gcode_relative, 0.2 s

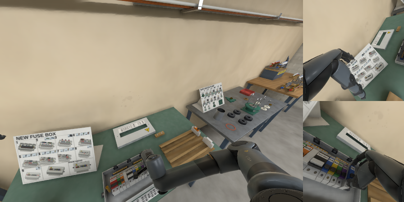R 431 -65 941, 0 0 -100, 100 7 0, 24, tips 16 19 123, 26 74 125, 6 45 63, -14 43 56. L 430 465 1302, 0 0 -100, -97 26 0, 96, tips 17 13 122, 29 -106 123, 6 -107 125, -18 -107 121. Base. Head -14 34. Camera 136 -22 1605, 80 -20 -56, -25 -97 0

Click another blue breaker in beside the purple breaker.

T1 G91 G1 X0.3 Y0.4 Z-3.3 A0.0 B0.0 C0.0 S8.6
